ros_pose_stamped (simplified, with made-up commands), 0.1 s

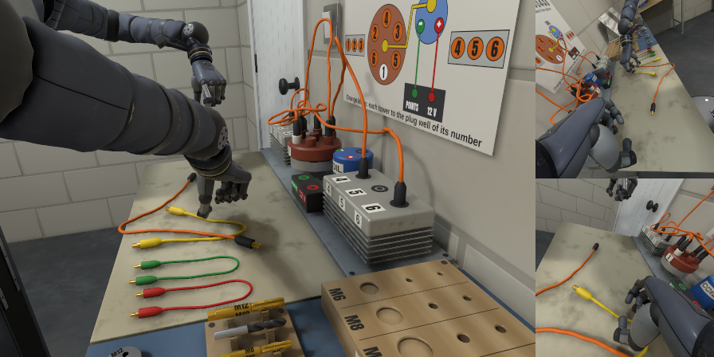R 383 -110 25, -20 17 -96, 55 83 4, 12, tips 17 27 107, 18 66 107, 6 43 74, -10 41 66, -21 40 59. L 394 243 141, -17 -6 -98, -34 94 0, 15, tips 17 -26 106, 17 -69 107, 6 -43 74, -10 -40 66, -21 -39 60. Base. Camera 372 -721 321, 18 91 -37, 98 -21 -6
right_pose: {position: {x: 0.3831, y: -0.1097, z: 0.0251}, orientation: {x: -0.283, y: -0.950, z: -0.056, w: 0.121}}
right_gripper: {position: 0.0124}
right_thumb: {thumb_x: 0.0174, thumb_y: 0.0273, thumb_z: 0.1066}
right_index: {index_x: 0.0176, index_y: 0.0664, index_z: 0.1073}
right_middle: {middle_x: 0.0058, middle_y: 0.0430, middle_z: 0.0741}
right_ring: {ring_x: -0.0098, ring_y: 0.0407, ring_z: 0.0655}
right_little: {little_x: -0.0214, little_y: 0.0398, little_z: 0.0589}
left_pose: {position: {x: 0.3939, y: 0.2425, z: 0.1414}, orientation: {x: 0.172, y: -0.981, z: 0.015, w: 0.087}}
left_gripper: {position: 0.0153}
left_thumb: {thumb_x: 0.0173, thumb_y: -0.0256, thumb_z: 0.1063}
left_index: {index_x: 0.0174, index_y: -0.0686, index_z: 0.1074}
left_middle: {middle_x: 0.0058, middle_y: -0.0432, middle_z: 0.0738}
left_ring: {ring_x: -0.0099, ring_y: -0.0403, ring_z: 0.0660}
left_little: {little_x: -0.0214, little_y: -0.0386, little_z: 0.0596}
base: {forward: 0.0000, left: 0.0000, turn_left: 0.000}

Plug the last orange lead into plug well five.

right_pose: {position: {x: 0.3841, y: -0.1107, z: 0.0410}, orientation: {x: -0.283, y: -0.950, z: -0.055, w: 0.122}}
right_gripper: {position: 0.0122}
right_thumb: {thumb_x: 0.0173, thumb_y: 0.0279, thumb_z: 0.1066}
right_index: {index_x: 0.0177, index_y: 0.0667, index_z: 0.1072}
right_middle: {middle_x: 0.0057, middle_y: 0.0432, middle_z: 0.0743}
right_ring: {ring_x: -0.0098, ring_y: 0.0399, ring_z: 0.0658}
right_little: {little_x: -0.0211, little_y: 0.0391, little_z: 0.0594}
left_pose: {position: {x: 0.3940, y: 0.2426, z: 0.1415}, orientation: {x: 0.172, y: -0.981, z: 0.015, w: 0.087}}
left_gripper: {position: 0.0152}
left_thumb: {thumb_x: 0.0172, thumb_y: -0.0250, thumb_z: 0.1062}
left_index: {index_x: 0.0174, index_y: -0.0684, index_z: 0.1073}
left_middle: {middle_x: 0.0058, middle_y: -0.0432, middle_z: 0.0740}
left_ring: {ring_x: -0.0099, ring_y: -0.0403, ring_z: 0.0664}
left_little: {little_x: -0.0207, little_y: -0.0392, little_z: 0.0598}
